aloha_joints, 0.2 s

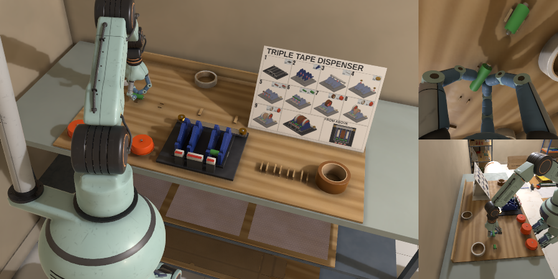R joints -20 49 80 -4 44 20, 540 202 32, 0 0 -100, 100 4 0, 11, tips 0 -29 133, 5 1 133, -6 1 133. Torso joints 280. Base. Camera -612 -445 1035, 69 21 -69, 32 -95 3
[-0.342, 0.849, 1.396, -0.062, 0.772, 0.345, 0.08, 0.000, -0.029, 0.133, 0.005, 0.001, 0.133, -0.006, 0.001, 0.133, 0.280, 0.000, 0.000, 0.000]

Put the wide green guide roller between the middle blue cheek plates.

[-0.341, 0.808, 1.408, -0.060, 0.800, 0.350, 0.00, 0.000, -0.027, 0.133, -0.003, -0.002, 0.128, 0.002, -0.001, 0.127, 0.280, 0.000, 0.000, 0.000]
